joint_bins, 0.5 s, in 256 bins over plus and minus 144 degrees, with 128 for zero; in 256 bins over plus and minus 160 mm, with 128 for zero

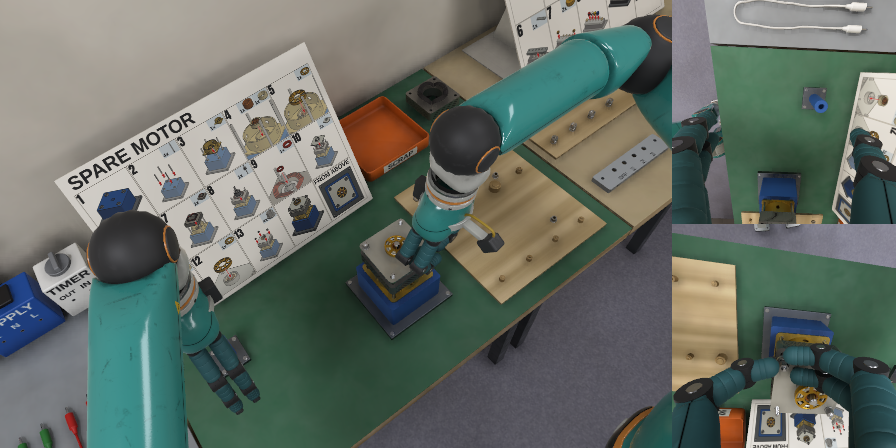R joints 125 58 -69 107 102 -93 -6, 479 -70 126, 9 6 -99, 8 100 6, 6, tips 0 -13 130, 12 8 129, -12 13 132. L joints 132 64 -82 74 -73 101 25, 596 225 172, 0 0 -100, 97 -25 0, 126, tips 0 76 146, 12 -74 147, -12 -74 147. Torso joints 357. Base. Camera 277 262 778, 44 -36 -82, -75 -65 -11

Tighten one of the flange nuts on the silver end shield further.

130 127 129 126 129 126 129 19 128 128 127 128 130 128 128 129 128 128 128 128 128 128 128 128 254 128 128 128 128 128 128 128 128 128 128 128 128 128
